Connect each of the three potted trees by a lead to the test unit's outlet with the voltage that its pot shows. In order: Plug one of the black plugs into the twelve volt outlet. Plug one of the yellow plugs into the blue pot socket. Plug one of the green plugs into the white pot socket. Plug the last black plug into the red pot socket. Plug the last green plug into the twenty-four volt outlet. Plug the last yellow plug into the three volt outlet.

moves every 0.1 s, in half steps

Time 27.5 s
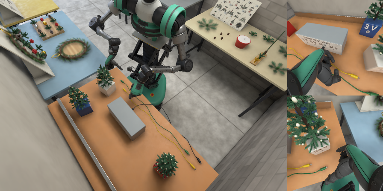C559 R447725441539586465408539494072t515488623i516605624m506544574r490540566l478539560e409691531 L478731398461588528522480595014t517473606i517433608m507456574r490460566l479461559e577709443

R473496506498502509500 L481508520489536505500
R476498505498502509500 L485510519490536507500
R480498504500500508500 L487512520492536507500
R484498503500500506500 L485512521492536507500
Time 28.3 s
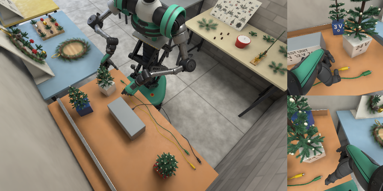C559 R439725442530588464405530494072t515488623i516605624m506544574r490540566l478539560e407688534 L471737407470589534570497571014t517473606i517433608m507456574r490460566l479461559e581706440

R490500501 L488510516495526506500
R494498502499500502500 L490508509497518505500
R496498501 L495504506499510502500
hold
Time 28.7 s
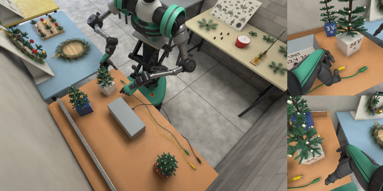C559 R438724442529588463404529494072t515488623i516605624m506544574r490540566l478539560e406687535 L470739409472589535578500563014t517473606i517433608m507456574r490460566l479461559e581705439

R500500500 L500500500
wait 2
L493514510
L487530519
L488538516
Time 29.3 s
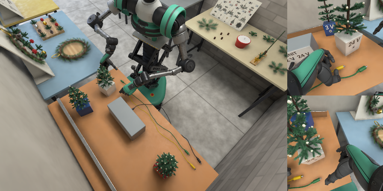C559 R438725442529588463404529494072t515488623i516605624m506544574r490540566l478539560e406687535 L469741410472589535578500563014t517473606i517433608m507456574r490460566l479461559e579706440

L493538511
L497532505
L501524502
L500514500
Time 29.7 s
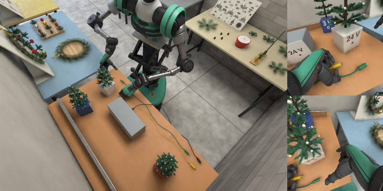C559 R438725442529588463404529494072t515488623i516605624m506544574r490540566l478539560e406687535 L467749412472589535578500563014t517473606i517433608m507456574r490460566l479461559e578708442

L500506500t500501500
L500506500500500500500t500501501
hold
hold
Lt500498501i500502500
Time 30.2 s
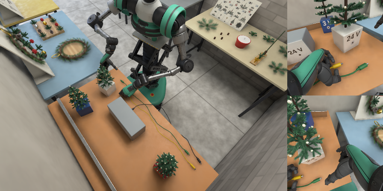C559 R438725443529588463404529494072t515488623i516605624m506544574r490540566l478539560e406687535 L467749412472589535578500563014t518474606i518433607m507456574r490460566l479461559e578708442

Lt500495500i500505500
hold
Lt500496500i501505500
Lt499497500i500504500
